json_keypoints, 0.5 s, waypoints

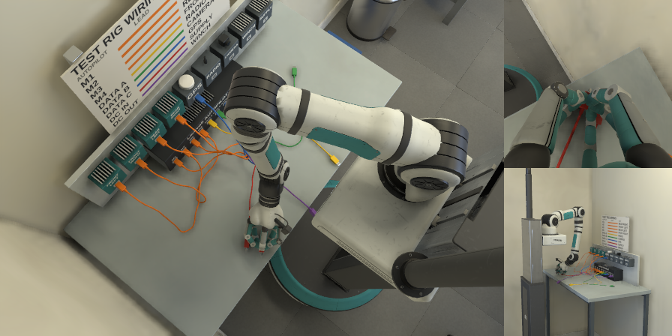R 230 289 885, -37 66 -65, 93 29 -23, 8, tips 0 -11 139, 7 -3 137, 6 8 138, -3 14 140, -12 -11 141. Base. Camera 192 420 2126, 16 -24 -96, -79 -61 2
{"arm": {"points": [274.6, 209.8, 963.9, 217.4, 284.9, 888.6, 243.0, 292.9, 882.2], "thumb": [0.0, -11.2, 139.5], "index": [6.5, -2.9, 137.0], "middle": [6.2, 7.8, 138.2], "ring": [-3.2, 13.7, 140.4], "little": [-12.1, -11.3, 141.2]}, "base": [0.0, 0.0, 0.000]}

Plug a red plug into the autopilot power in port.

{"arm": {"points": [295.6, 161.2, 1034.0, 291.0, 257.4, 961.8, 310.7, 254.5, 959.4], "thumb": [0.0, -2.8, 133.8], "index": [-5.7, 1.7, 127.6], "middle": [-4.1, -5.3, 127.1], "ring": [4.9, -6.3, 124.8], "little": [7.4, 3.2, 124.6]}}
